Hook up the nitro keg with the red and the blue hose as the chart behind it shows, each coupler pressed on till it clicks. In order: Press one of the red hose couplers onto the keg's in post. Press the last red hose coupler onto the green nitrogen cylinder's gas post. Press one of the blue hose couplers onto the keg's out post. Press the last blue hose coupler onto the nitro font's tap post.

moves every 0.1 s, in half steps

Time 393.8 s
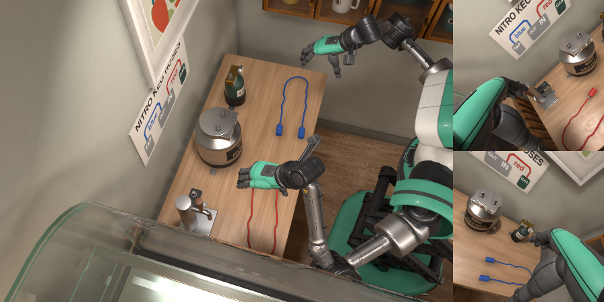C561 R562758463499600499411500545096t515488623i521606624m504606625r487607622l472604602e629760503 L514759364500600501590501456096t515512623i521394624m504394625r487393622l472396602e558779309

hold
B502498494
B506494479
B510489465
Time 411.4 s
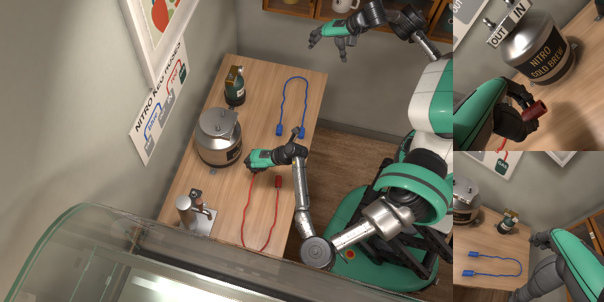C561 R570758481499600499417500555096t515488623i521606624m504606625r487607622l472604602e641760513 L512834417483598494593514465019t516470624i525436625m507436625r490459556l478459551e551795327

L506408542485518529500r499498499
L504412542483518530500
L500416541481518530500e479480547
L496424542481518528500e481476547
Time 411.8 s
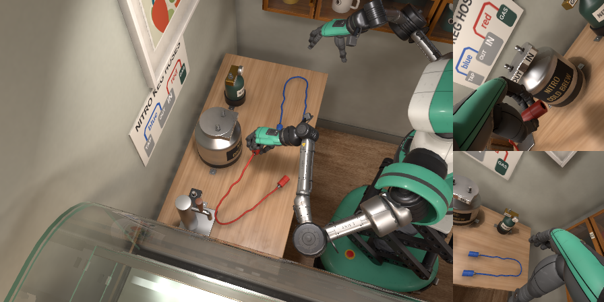C561 R570758481499600499417500555096t515488623i521606624m504606625r487607622l472604602e641760513 L511814425461591486582528451019t516470624i525436625m507436625r490457556l478458551e547792337

L494430540479516529500e483478548
L493442538477514527500e485480548
L491450536477514527500
L487462535474514525500
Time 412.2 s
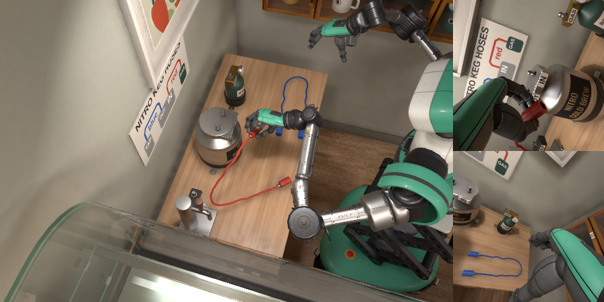C561 R570758481499600499417500555096t515488623i521606624m504606625r487607622l472604602e641760513 L509800434442578477570534437019t516470624i525436625m507436625r490457556l478458551e543788347

L482472534474512523500
L478478533472510524500
L476484533470510524500
L476488531470510524500
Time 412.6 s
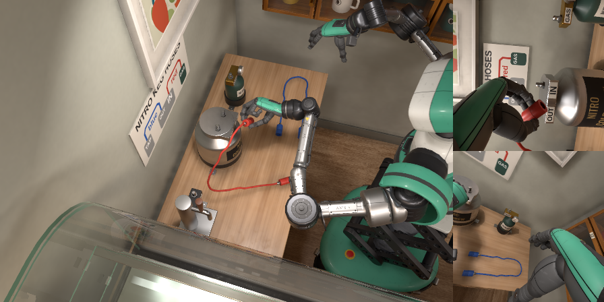C561 R570758481499600500417500555096t515488623i521606624m504606625r487607622l472604602e641760513 L504795441427561468559530425019t516470624i525436625m507436625r490457556l478458551e542785355

L473490530470508522500
L473490530470508522500
L475490529472508522500e498480529
L475488529472508522500
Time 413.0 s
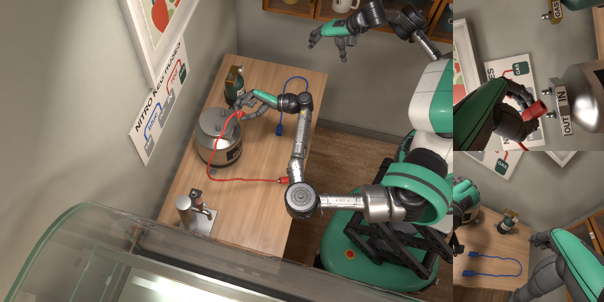C561 R570758481499600499417500555096t515488623i521606624m504606625r487607622l472604602e641760513 L498792447417540461550521416019t516470624i525436625m507436625r490457556l478458551e542782362

L473490530470508522500
L473488528470510524500
L472490524470510522500
L470492524472508522500
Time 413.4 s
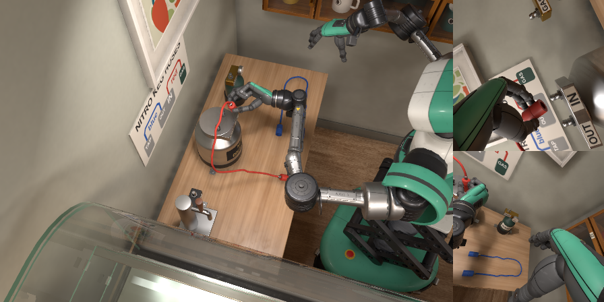C561 R570758481499600499417500555096t515488623i521606624m504606625r487607622l472604602e641760513 L492788454410516460542509410019t516470624i525436625m507436625r490457556l478458551e542779367

L469498520473508519500
L467510510482506514500
L467518498
L480516494498502502500
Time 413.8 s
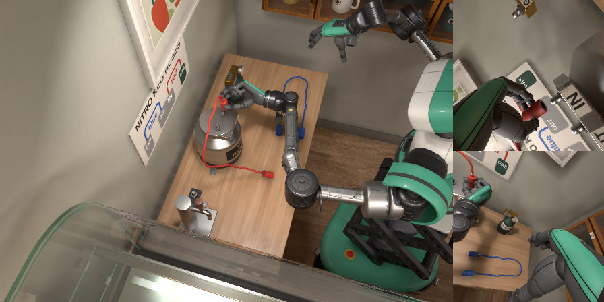C561 R570758481499600499417500555096t515488623i521606624m504606625r487607622l472604602e641760513 L485790456408502461539501408019t516470624i525436625m507436625r490457556l478458551e542779369

L493504495
hold
hold
hold
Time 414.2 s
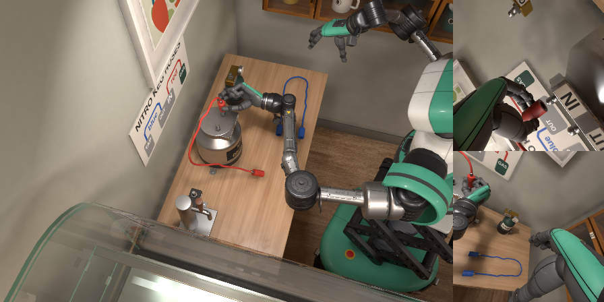C561 R570758481499600499417500555096t515488623i521606624m504606625r487607622l472604602e641760513 L484790456407501462538501407019t516470624i525436625m507436625r490457556l478458551e542780368

hold
hold
hold
L502498500498500500500
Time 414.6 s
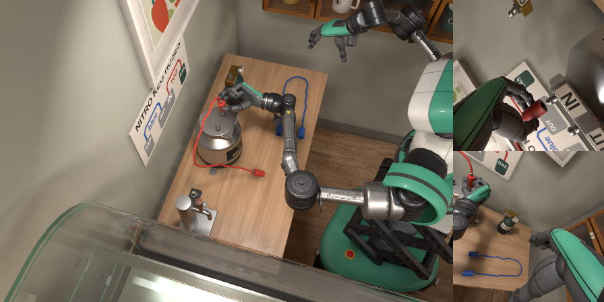C561 R570758481499600499417500555096t515488623i521606624m504606625r487607622l472604602e641760513 L484790456407501462538501407019t516470624i525436625m507436625r490457556l478458551e542780368

hold
hold
hold
hold
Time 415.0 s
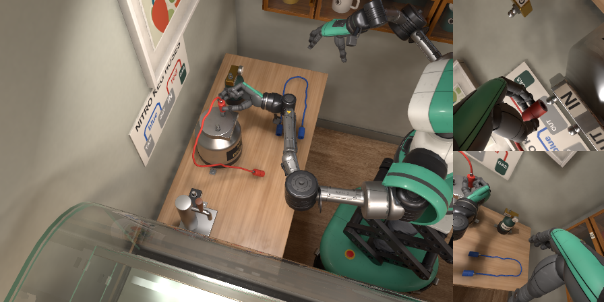C561 R570758481499600499417500555096t515488623i521606624m504606625r487607622l472604602e641760513 L484790456407501462538500407019t516470624i525436625m507436625r490457556l478458551e542780368

hold
hold
L502504500497500507500
L502508498494500513500
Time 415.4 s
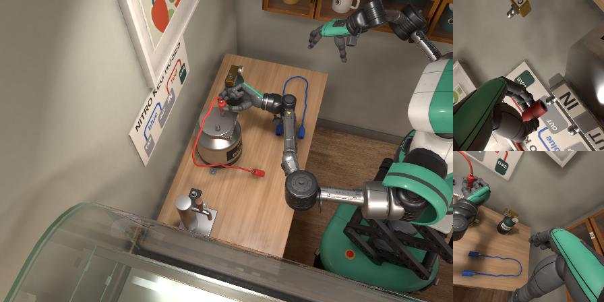C561 R570758481499600499417500555096t515488623i521606624m504606625r487607622l472604602e641760513 L484791456407497462538501407019t516470624i525436625m507436625r490457556l478458551e542780368

L502510498494500513500e501500504
L500510500
L500512502498500502500
L500516502
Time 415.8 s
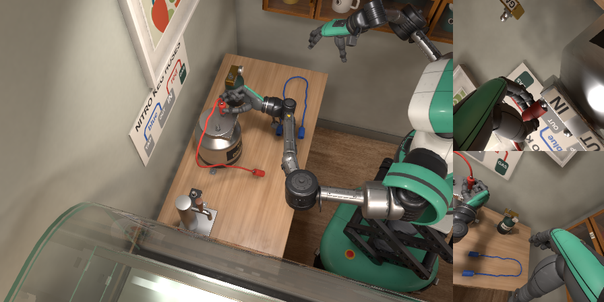C561 R570758481499600499417500555096t515488623i521606624m504606625r487607622l472604602e641760513 L484793456408492462538500407019t516470624i525436625m507436625r490457556l478458551e542780369

hold
L498502500
hold
hold
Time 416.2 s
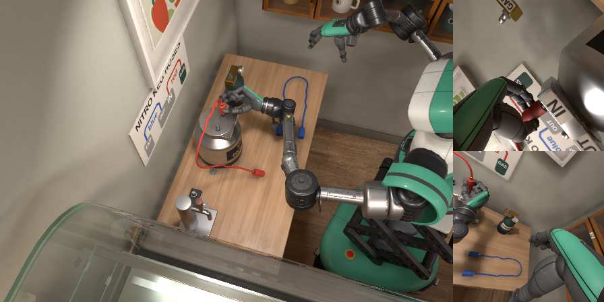C561 R570758481499600499417500555096t515488623i521606624m504606625r487607622l472604602e641760513 L484794456408492462538500407019t516470624i525436625m507436625r490457556l478458551e543781369

hold
hold
L502508498500500502500
L501516496498500502500
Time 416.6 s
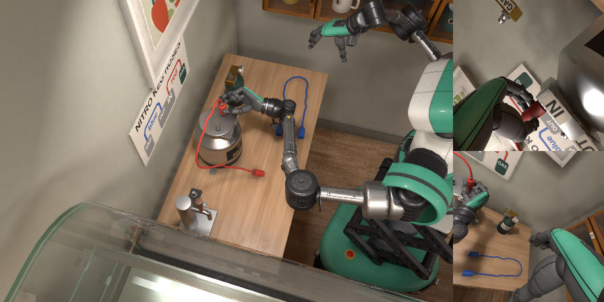C561 R570758481499600499417500555096t515488623i521606624m504606625r487607622l472604602e641760513 L484795456408492462538501407019t516470624i525436625m507436625r490457556l478458551e543781369

L499524496498500502500
L497530496
L497532496
L497536494
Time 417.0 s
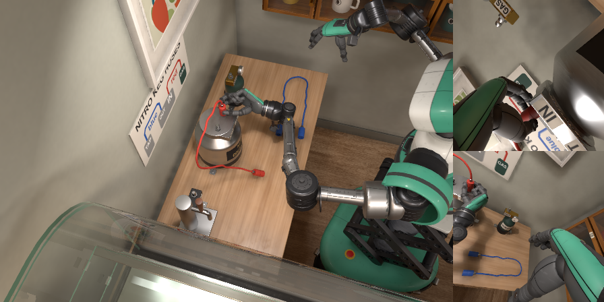C561 R571758481499600499417500555096t515488623i521606624m504606625r487607622l472604602e641760513 L484797456408490462538502407019t513470624i524436625m506436625r490457556l478458551e543783370

L497534494
L497524496
L497510496
L500498498
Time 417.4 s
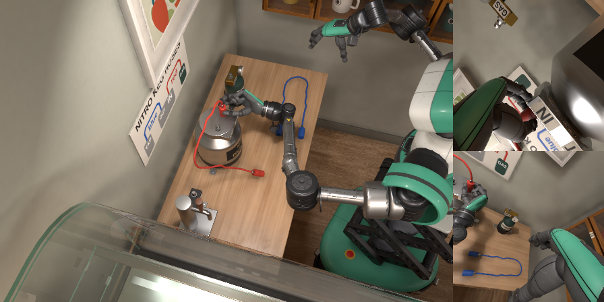C561 R570758481499600499417500555096t515488623i521606624m504606625r487607622l472604602e641760513 L484798456408490463538502407019t513470624i525436625m506435625r490457556l478458551e543784370

L500498498
hold
hold
L497500496t505463482m499519491
Lt503471488i497515495m499515493
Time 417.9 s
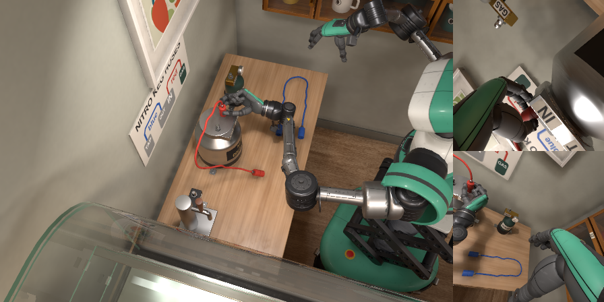C561 R570758481499600499417500555096t515488623i521606624m504606625r487607622l472604602e641760513 L484798456408491462538501407019t515470624i525436625m507435625r490457556l478458551e543783370

Lt501490497i499505499m500505498
L504502499t500501500i500499500m500499500
L528500509t500501500i500499500m500499500e502496512
L556500517502500498500t500502500i500499500m500499500e503496518
L584498512504500489500t500503500i500499500m500499500e502500512
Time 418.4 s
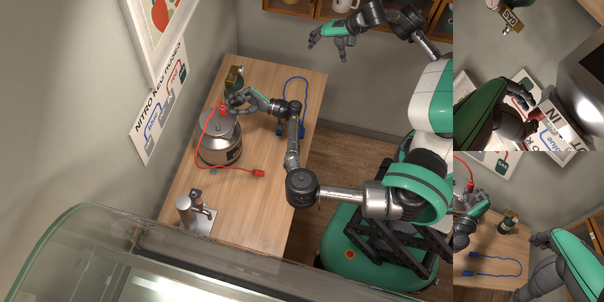C561 R570758481499600499417500555096t515488623i521606624m504606625r487607622l472604602e641760513 L492798458408492462538501407023t514472624i525434626m507434626r490457556l478458551e543783371

L597502495504500481500t500508500i500493500m500494500r500501502l500501501e500504498
L595512473507500472500t500510501i499491500m500491500r500502506l501502505e496506480
L585524455510500466500r500502504l500501504e495510464
L575530445511500463500r501503504l501501506
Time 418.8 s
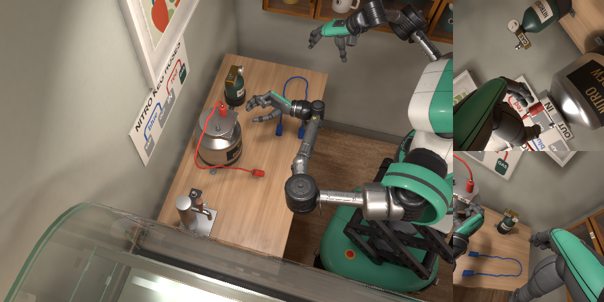C561 R570758481499600499417500555096t515488623i521606624m504606625r487607622l472604602e641760513 L511803452408515464536498407041t514481625i524425626m507425626r490459560l478460555e543784367

L568530444511502463500r500501505
L559542446511502463500l501501504
L548554446511504463500t501500500r500499503l500500502
L536562444513506463500r500500502e507516423
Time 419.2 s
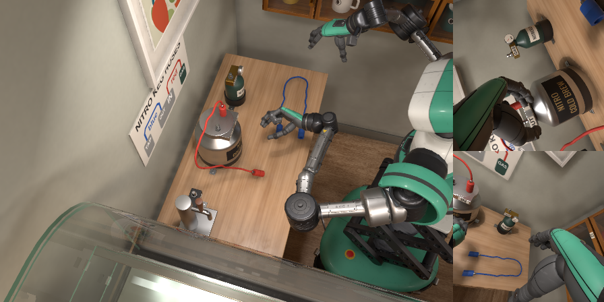C561 R570758481499600499417500555096t515488623i521606624m504606625r487607622l472604602e641760513 L523813441414542470532497405043t515482625i524425626m507424626r490460565l479461559e543789355

L524564444513508463500r500500501e511510412
L514572444511510463500e518506405
L506580446512512465500
L498580449512512469500
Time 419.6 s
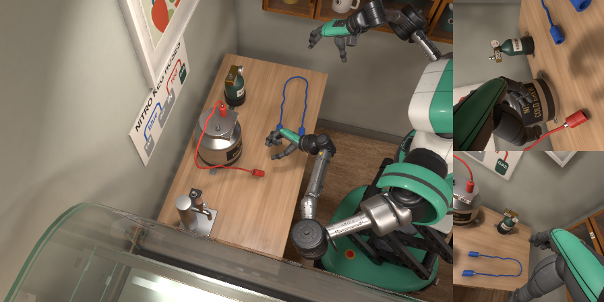C561 R570758481499600499417500555096t515488623i521606624m504606625r487607622l472604602e641760513 L526830429426565481524498403043t515482625i524425626m507424626r490460566l478461559e547791335

L493576453513510471500
L483564465508506480500
L474550481504504491500
L480528494
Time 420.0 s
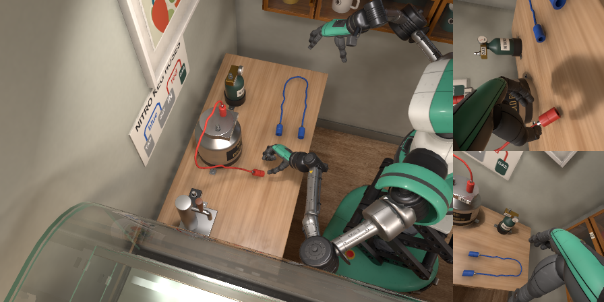C561 R570758481499600499417500555096t515488623i521606624m504606625r487607622l472604602e641760513 L522844423434574488519501402043t515482625i524425626m507424626r490460566l478461559e552791323

hold
hold
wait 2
L485518497500500498500
L470534494501500496500
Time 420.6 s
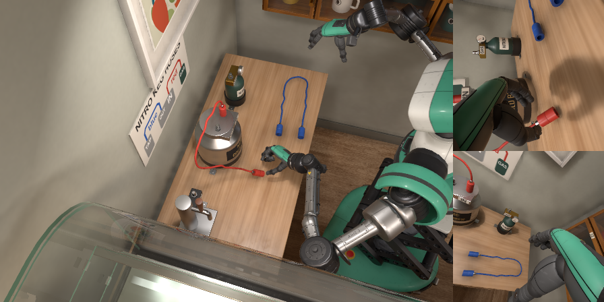C561 R570758481499600499417500555096t515488623i521606624m504606625r487607622l472604602e641760513 L520845423434574488519501402043t515482625i524425626m507424626r490460566l478461559e552791322

L468538492501500496500
L472534493
L477530496
L479524496
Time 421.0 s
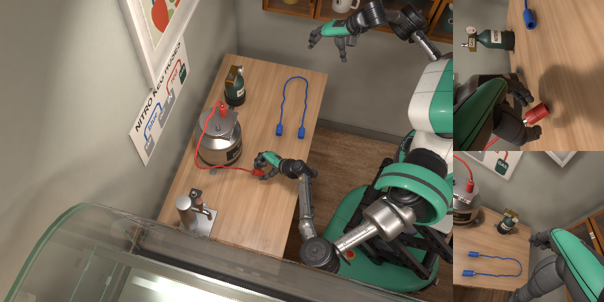C561 R570758481499600499417500555096t515488623i521606624m504606625r487607622l472604602e641760513 L514853422435575488519501402043t515482625i524425626m507424626r490460566l478461559e553792323

L487514496
L498506498
hold
Lt500496500i500504500m500504500
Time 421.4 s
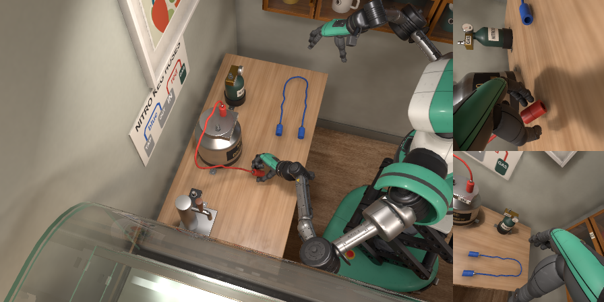C561 R570758481499600499417500555096t515488623i521606624m504606625r487607622l472604602e641760513 L513855421435575488519501402043t515482625i524425626m507424626r490460566l478461559e553793323

Lt500494500i500506500m500506500
Lt500494500i500506500m500506500
Lt500495500i500506500m500506500
Lt500495500i500506500m500506500
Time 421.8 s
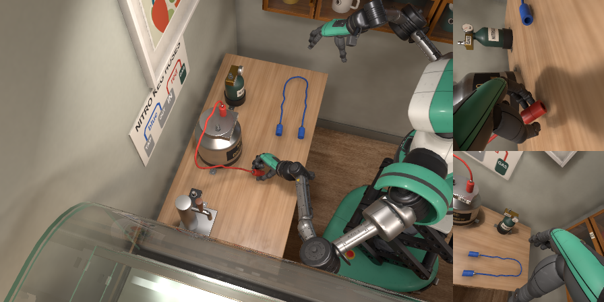C561 R570758481499600499417500555096t515488623i521606624m504606625r487607622l472604602e641760513 L513855421435575488519501402030t515476625i524432626m507431626r490460566l478461559e553793323

Lt500495500i500506500m500506500
Lt500494500i500506500m500506500
Lt500499500i500502500m500506500
Lt501485495i498508497m499507496r500500499l501500499
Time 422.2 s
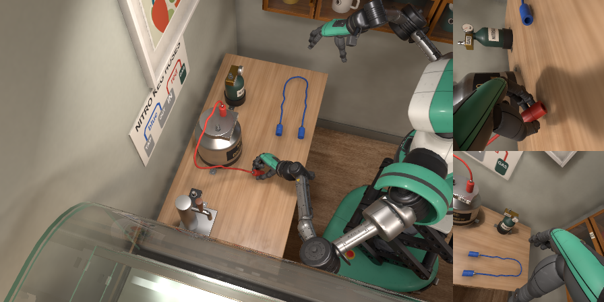C561 R570758481499600499417500555096t515488623i521606624m504606625r487607622l472604602e641760513 L513855422435575488519501402022t515474625i524437626m507437627r490460566l478461559e553793323

Lt503469488i497514495m499513493r500500497l501500497
L500496500t505458480i497519492m499518490
L500476500t504461481m499518491r500500497
L500458500t504461482i497520492m498519491r500500497l500500498e497476494
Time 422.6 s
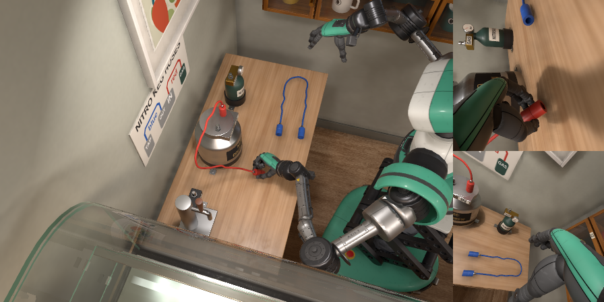C561 R570758481499600499417500555096t515488623i521606624m504606625r487607622l472604602e641760513 L513853422435575488519501402018t516470624i524438625m508437625r490460563l479461557e553792322

L500452500l500500498e497474494
L500458500r500500497l500499498e499482494
L500476498500500498500
L500490500t505461481r500499497l500499498
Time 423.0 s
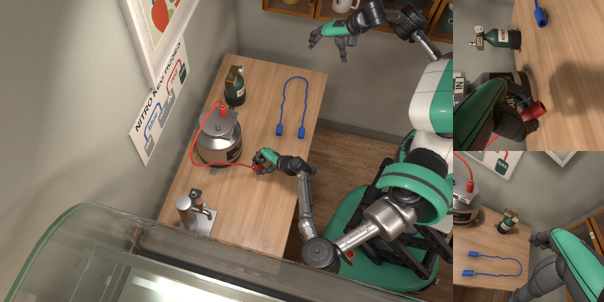C561 R570758481499600499417500555096t515488623i521606624m504606625r487607622l472604602e641760513 L513845421436576488519501402018t515471624i524438625m506438625r490460560l479460554e553788321

hold
L500500500
Lr500499499l500499498
hold
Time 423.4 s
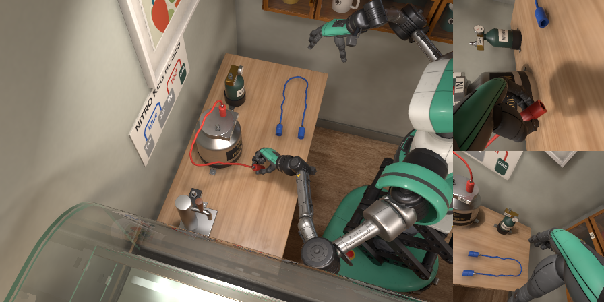C561 R570758481499600499417500555096t515488623i521606624m504606625r487607622l472604602e641760513 L512845421436576488519501402018t515470624i524438625m506437625r490459557l478459552e553788321

hold
L501486514501504506500r499499499
L503466534504510511500
L503448555510516518500
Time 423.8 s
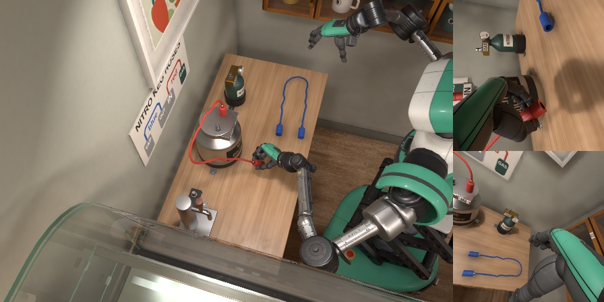C561 R570758481499600499417500555096t515488623i521606624m504606625r487607622l472604602e641760513 L512840426431572493514504401018t515470624i524438625m506437625r490458556l478458551e552788322

L503438569511522524500t504462482r500499499
L500434575511524526500
L499434576511524526500
L495436578511526526500
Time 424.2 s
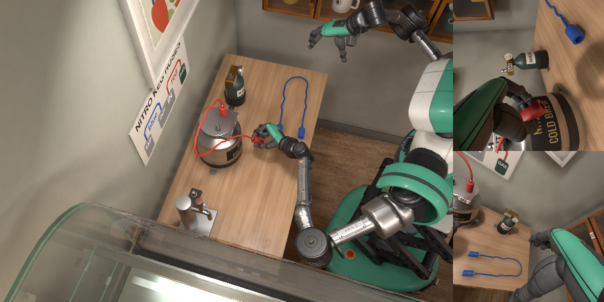C561 R570758481499600499417500555096t515488623i521606624m504606625r487607622l472604602e641760513 L512826443419558512495513401018t515470624i524438625m506437625r490457556l478458551e549789329

L490440584510526529500
L484442587510526529500e481498551
L480446587508526529500
L474450587506526529500
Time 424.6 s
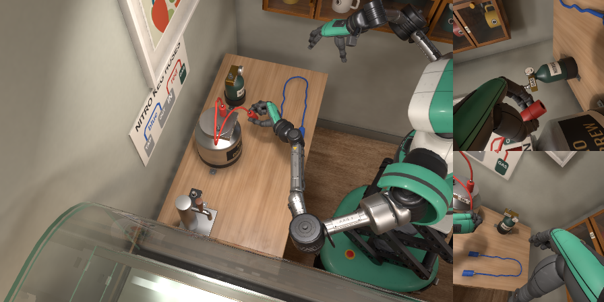C561 R570758481499600499417500555096t515488623i521606624m504606625r487607622l472604602e641760513 L508813463413539530473515405018t515470624i524438625m506438625r490457556l478458551e545789339

L468454588506524529500
L466460588505524527500
L464464588503524528500
L460466589501524528500
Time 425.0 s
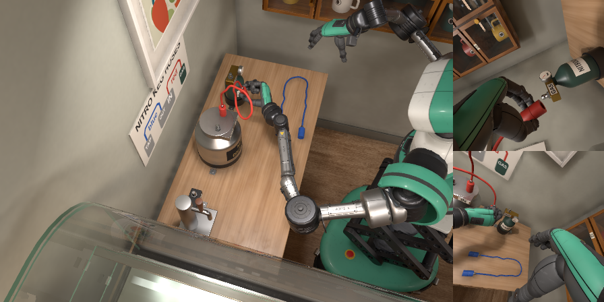C561 R570758481499600500417500555096t515488623i521606624m504606625r487607622l472604602e641760513 L501804483414519546455510411018t515470624i524437625m506438625r490457556l478458551e543790353

L458466590502524530500
L459470583503522528500
L462480575502520522500
L466494558501514516500
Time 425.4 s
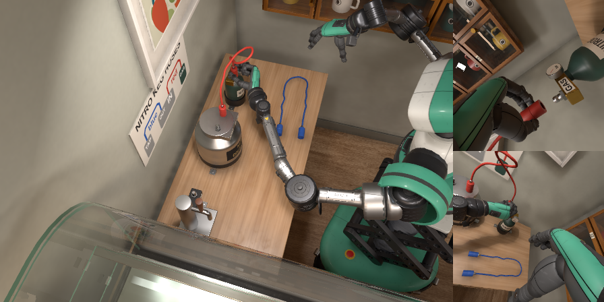C561 R570758481499600500417500555096t515488623i521606624m504606625r487607622l472604602e641760513 L493798501420503559441502419018t515470624i524437625m506438625r490457556l478458551e545791371

L469510541502508508500
L478516521
L491510506
L498502500
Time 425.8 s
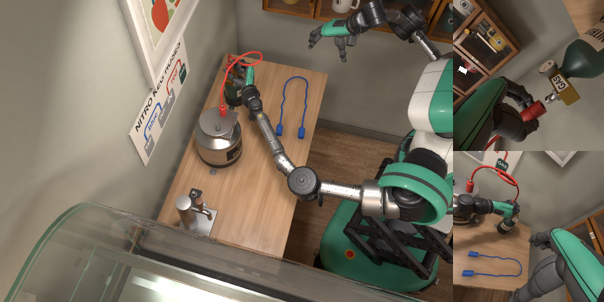C561 R570758481499600499417500555096t515488623i521606624m504606625r487607622l472604602e641760513 L489800505421501561439501421018t515470624i524438625m506438625r490457556l478458551e548794380

hold
hold
hold
hold
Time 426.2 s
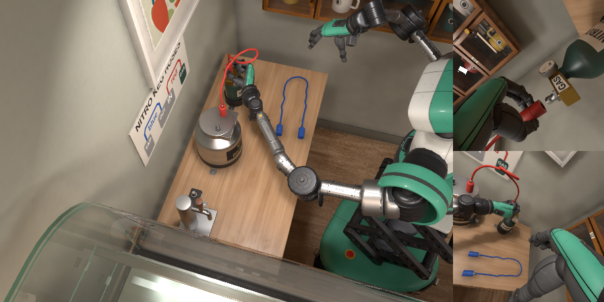C561 R570758481499600499417500555096t515488623i521606624m504606625r487607622l472604602e641760513 L489800505421501561439501421018t515470624i524438625m506438625r490457556l478458551e548794380

L502498500498500500500
L502502502495500497500
L501504504492500491500
L500508502
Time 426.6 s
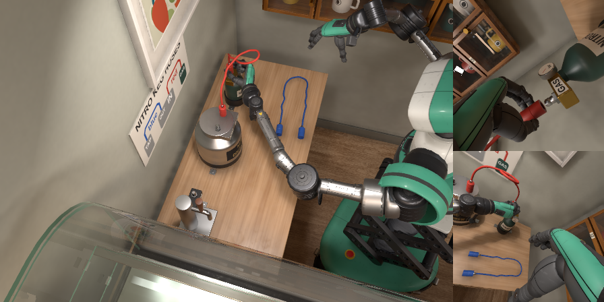C561 R570758481499600499417500555096t515488623i521606624m504606625r487607622l472604602e641760513 L489801505421506561439500421018t515470624i524437625m506438625r490457556l478458551e547791380

L500512500497500496500
L502516502t503462482i497521492r500499500
L502514502
hold
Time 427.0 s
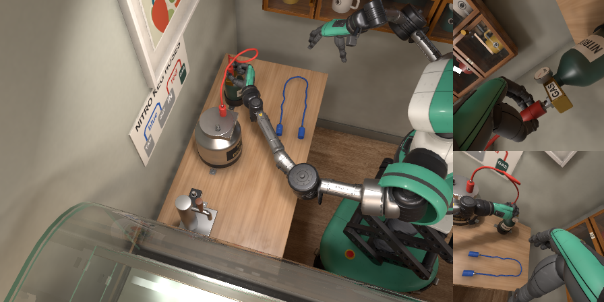C561 R570758481499600499417500555096t515488623i521606624m504606625r487607622l472604602e641760513 L490804506421507561439501421018t514470624i524438625m506438625r490457556l478458551e547792381

hold
hold
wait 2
L502498502
L502496502
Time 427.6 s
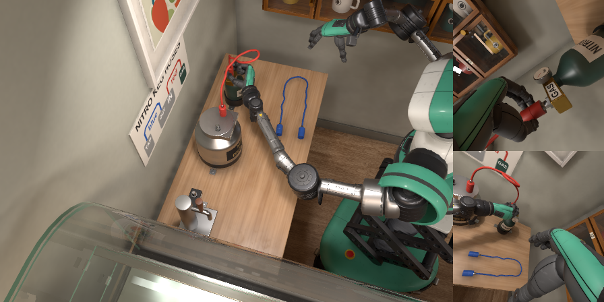C561 R570758481499600499417500555096t515488623i521606624m504606625r487607622l472604602e641760513 L490804506421507561439501421018t514470624i524438625m506438625r490457556l478458551e548792381

hold
hold
hold
L498506498
L495512497
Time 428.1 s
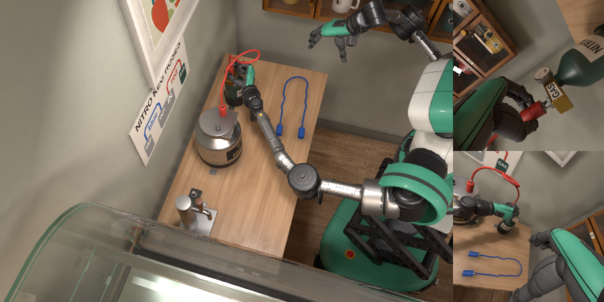C561 R570758481499600499417500555096t515488623i521606624m504606625r487607622l472604602e641760513 L490804506421507561439501421018t514470624i524438625m506438625r490457556l478458551e548792381

L496520499
L496526499
L495532497
L495534497
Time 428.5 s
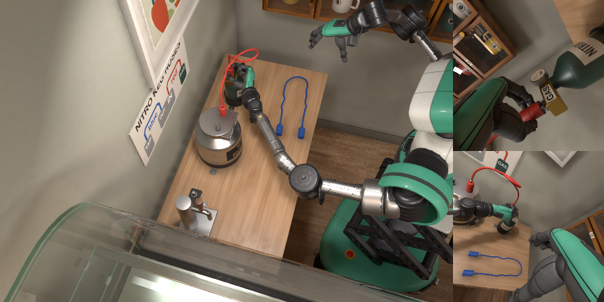C561 R571758481499600499417500555096t515488623i521606624m504606625r487607622l472604602e641760513 L490807506421506561439501421017t512470624i524438625m506437625r490457556l478458551e549795382

L493540497t508462482
L494542499
L493538497
L495530497
